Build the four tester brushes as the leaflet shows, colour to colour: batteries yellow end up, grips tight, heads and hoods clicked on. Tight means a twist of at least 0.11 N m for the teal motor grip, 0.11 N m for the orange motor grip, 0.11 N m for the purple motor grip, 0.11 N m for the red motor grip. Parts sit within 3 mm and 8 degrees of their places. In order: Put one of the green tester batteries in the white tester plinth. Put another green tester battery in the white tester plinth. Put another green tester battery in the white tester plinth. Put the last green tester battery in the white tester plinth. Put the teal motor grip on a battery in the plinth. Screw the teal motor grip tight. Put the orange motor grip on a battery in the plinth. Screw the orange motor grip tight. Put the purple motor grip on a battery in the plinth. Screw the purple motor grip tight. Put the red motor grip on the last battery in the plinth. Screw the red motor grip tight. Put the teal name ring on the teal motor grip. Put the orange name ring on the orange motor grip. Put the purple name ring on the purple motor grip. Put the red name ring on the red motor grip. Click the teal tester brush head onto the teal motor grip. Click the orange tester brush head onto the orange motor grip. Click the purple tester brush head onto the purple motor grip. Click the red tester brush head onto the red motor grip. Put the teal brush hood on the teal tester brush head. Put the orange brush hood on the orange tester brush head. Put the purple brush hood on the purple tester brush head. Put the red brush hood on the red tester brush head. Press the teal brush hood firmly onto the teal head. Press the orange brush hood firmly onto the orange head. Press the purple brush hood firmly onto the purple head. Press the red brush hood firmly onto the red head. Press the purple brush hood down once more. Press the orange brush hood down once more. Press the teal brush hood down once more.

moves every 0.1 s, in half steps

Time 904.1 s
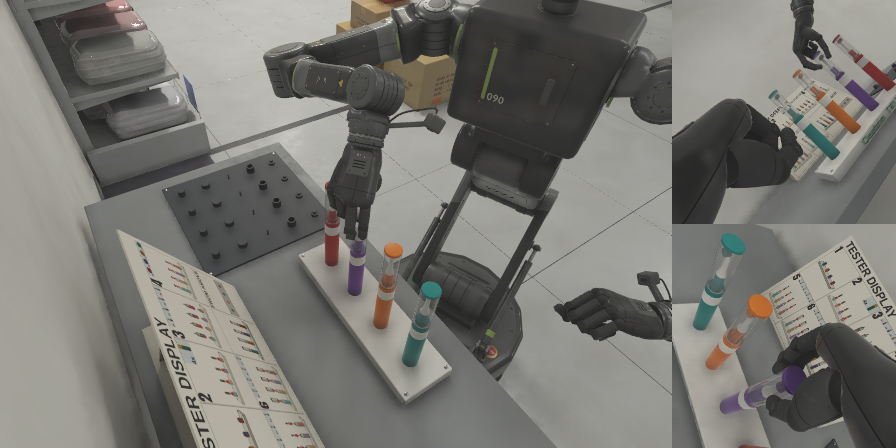C546 R512632374500600500470500405022t515529624i523566625m506567626r490542557l478542551e477605462 L596657340421561489562577484000t535435602i521458564m506460564r490462559l478463555e707603365

R500498503m500492497r500501499
Ri499493498r499501499
R500496503
R500494503498500501500
R500492503
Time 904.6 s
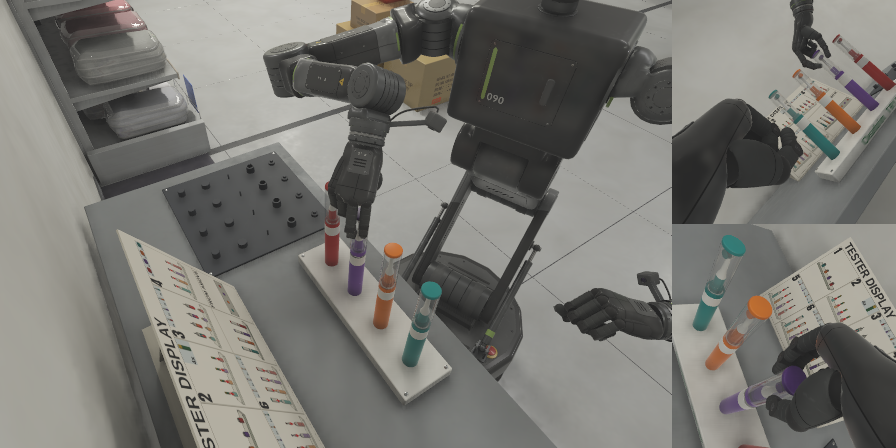C546 R513632374500600499470499405022t515529624i523566625m506566625r490542556l478542551e477605462 L596657340422561489562577485000t535435602i521458564m506460564r490462559l478463555e707603365

R498494504
R498494504
R498494504
hold
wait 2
R500500500
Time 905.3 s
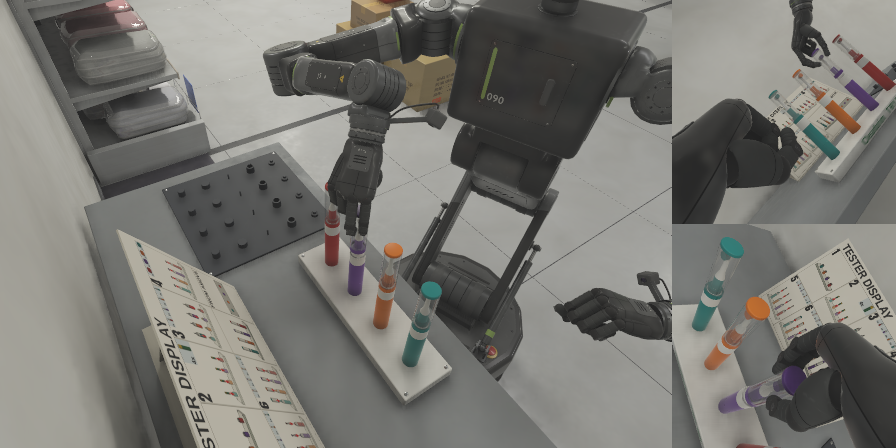C546 R512631375500600499470499405022t515529624i523566625m506566625r490542556l478542551e477605462 L596657340421561489562577484000t535435602i521458564m506460564r490462559l478463555e707603365

R499502498
R500502500499500498500
hold
R498498501
hold
hold
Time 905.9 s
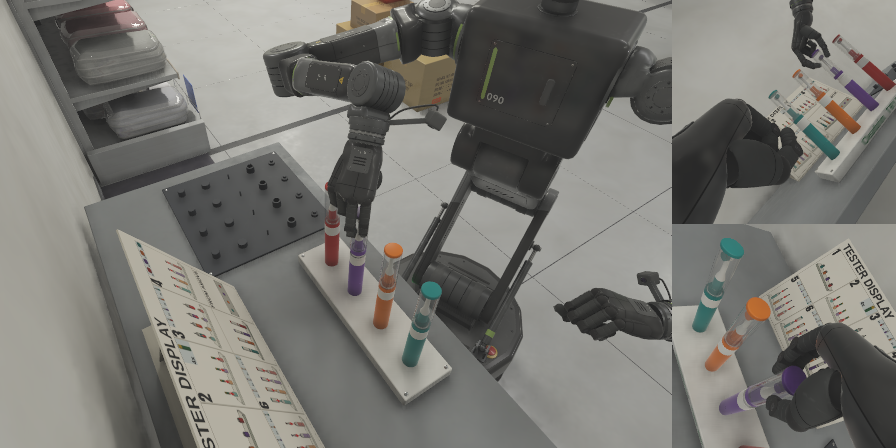C546 R512631374500600499470499405022t515529624i523566625m506566625r490542556l478542551e477605462 L596657340421561489562577484000t535435602i521458564m506460564r490462559l478463555e707603365

hold
R498500501
R500502503
R500504503
R500504503
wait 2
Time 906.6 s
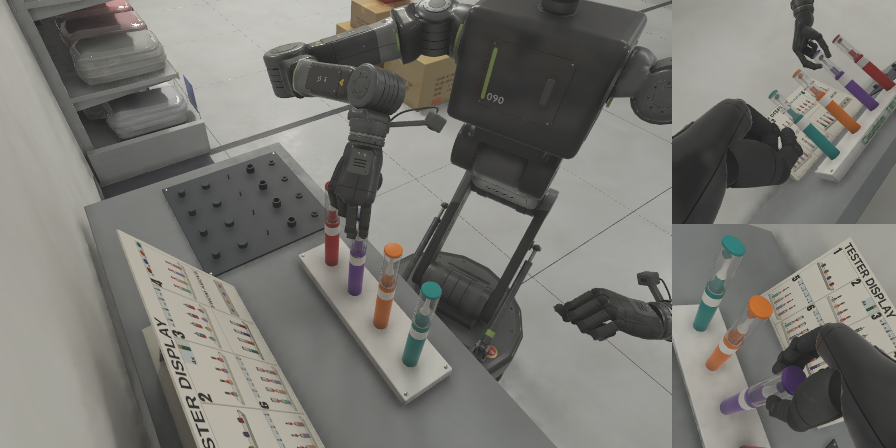C546 R513632374500600499470499405022t515529624i523566625m506566625r490542556l478542551e477606462 L596657340422561489562577484000t535435602i521458564m506460564r490462559l478463555e707603365

hold
R500500503t501520494i499490497m500489496
R500502503t501524492i499488496m500487495
R498504501t502525491i498487496
R498504501i498488496m500486494
hold
